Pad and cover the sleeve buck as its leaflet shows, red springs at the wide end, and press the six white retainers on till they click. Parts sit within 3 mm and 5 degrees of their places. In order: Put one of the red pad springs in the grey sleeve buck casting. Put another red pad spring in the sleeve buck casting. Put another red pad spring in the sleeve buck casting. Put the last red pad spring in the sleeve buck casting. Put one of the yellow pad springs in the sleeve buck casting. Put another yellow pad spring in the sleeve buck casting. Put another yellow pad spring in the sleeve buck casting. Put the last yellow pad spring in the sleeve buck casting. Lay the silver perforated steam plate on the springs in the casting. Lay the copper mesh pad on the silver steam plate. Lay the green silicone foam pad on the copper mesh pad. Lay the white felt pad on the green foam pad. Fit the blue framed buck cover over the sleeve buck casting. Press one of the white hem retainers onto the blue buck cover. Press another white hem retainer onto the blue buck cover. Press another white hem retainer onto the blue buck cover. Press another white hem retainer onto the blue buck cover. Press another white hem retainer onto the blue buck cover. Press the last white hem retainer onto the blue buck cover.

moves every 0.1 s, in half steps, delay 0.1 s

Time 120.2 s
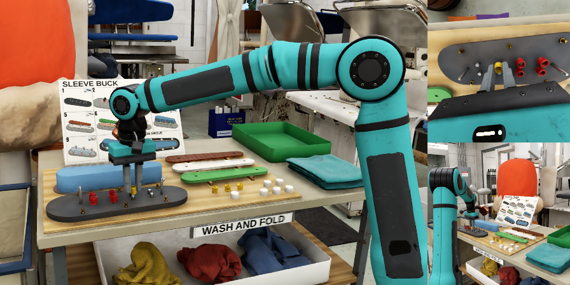C516 R452610497500600500415500448017

R502510501
R502514501
R503516499
R501516498
hold
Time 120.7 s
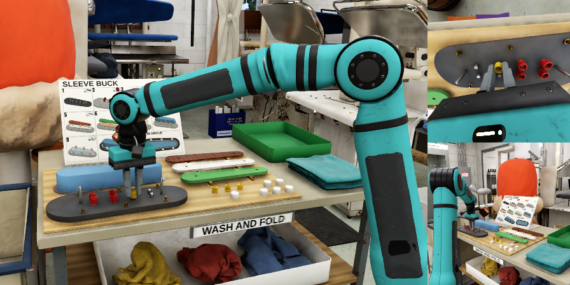C516 R452613497500600500415500448017

hold
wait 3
R502498501500500500515
R503498499500500500509
hold
R503496499
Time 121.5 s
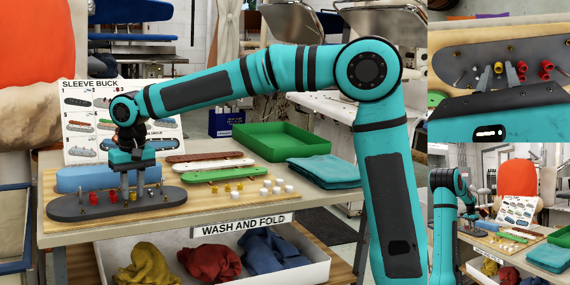C516 R451615497500600500415500448029

hold
hold
R502492501
R502484501
R504464500
R506438501
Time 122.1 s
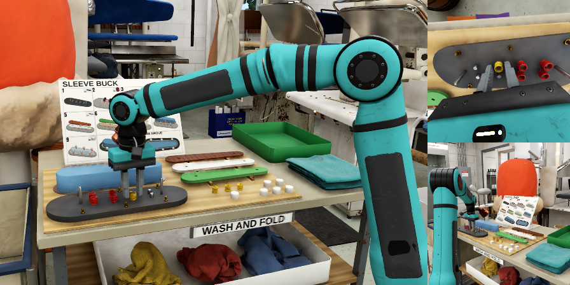C516 R451613497500600500415500448026

R519426507
R539432517500502500500
R564452530500504500500
R591474543
R612488554500504500500
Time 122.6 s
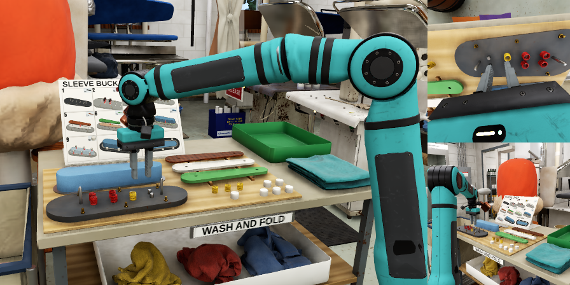C516 R458601500500600500414500449026

R626496558500506500500
R631498561500506500500
R633498562500506500500
R630508562503506499500
R625524560503506499500
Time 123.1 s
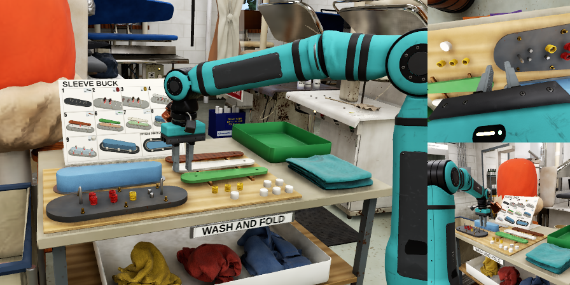C516 R485600513499600499412499452026

R609546550
R585562540501504498500
R557564525
R531550514
R515528505
